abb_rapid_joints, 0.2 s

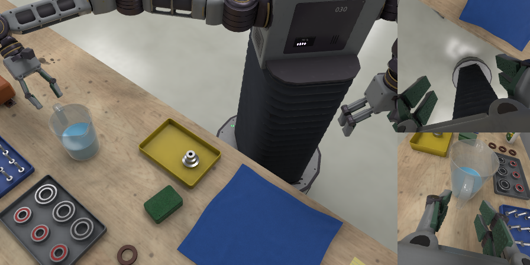R joints 83 112 -85 48 138 -99 -99, 223 -868 133, 55 45 -71, 63 -78 0, 56. L joints 101 18 -74 89 -79 109 -105, 507 -26 256, 0 0 -100, 0 -100 0, 112. Torso joints 304. Camera 931 -480 879, -58 6 -81, 10 99 0
T_ROB_R: MoveAbsJ [82.7,111.5,-84.8,48.0,137.6,-99.0,-98.5], vmax, fine, tool0;
T_ROB_R: g_MoveTo 55.6;
T_ROB_L: MoveAbsJ [101.3,17.6,-74.5,89.3,-78.9,108.7,-104.9], vmax, fine, tool0;
T_ROB_L: g_MoveTo 112.0;
Set_torso [303.7];

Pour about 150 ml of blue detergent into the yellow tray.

T_ROB_R: MoveAbsJ [84.9,112.5,-89.1,50.4,140.5,-96.6,-98.6], vmax, fine, tool0;
T_ROB_R: g_MoveTo 55.5;
